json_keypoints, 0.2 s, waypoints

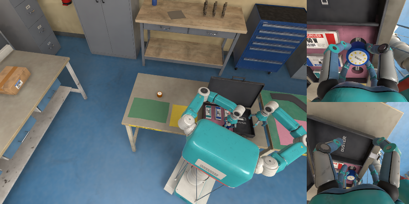R 450 -180 152, 0 0 -100, -100 8 0, 90, tips 0 -52 123, 52 0 123, 0 52 123, -52 0 123. L 355 -9 80, 0 0 -100, -36 -93 -1, 47, tips 0 29 123, 29 0 123, 0 -31 123, -31 0 123. Base. Camera -564 162 1360, 49 31 -82, 54 -84 1
{"right": {"points": [449.8, -180.0, 271.8, 504.8, -184.6, 151.8, 394.8, -175.6, 151.8], "thumb": [0.0, -51.7, 123.0], "index": [51.7, 0.0, 123.4], "middle": [0.0, 52.1, 123.1], "ring": [-51.7, 0.0, 122.9]}, "left": {"points": [354.1, -9.2, 199.6, 342.5, -39.8, 79.4, 366.6, 22.4, 79.8], "thumb": [0.0, 29.3, 122.8], "index": [29.2, 0.0, 122.8], "middle": [0.0, -30.7, 123.0], "ring": [-31.0, 0.0, 122.7]}, "base": [0.0, 0.0, 0.000]}

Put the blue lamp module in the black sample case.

{"right": {"points": [449.8, -179.9, 271.7, 504.7, -184.6, 151.8, 395.0, -175.6, 151.7], "thumb": [0.0, -52.2, 123.0], "index": [51.9, 0.0, 123.5], "middle": [0.0, 52.3, 123.2], "ring": [-51.3, 0.0, 122.9]}, "left": {"points": [353.9, -8.2, 181.4, 345.0, -32.0, 61.3, 363.8, 16.3, 61.6], "thumb": [0.0, 12.1, 116.3], "index": [6.2, -2.0, 113.8], "middle": [-3.0, -4.7, 112.0], "ring": [-6.0, -2.0, 112.8]}, "base": [0.1, 0.0, 0.000]}
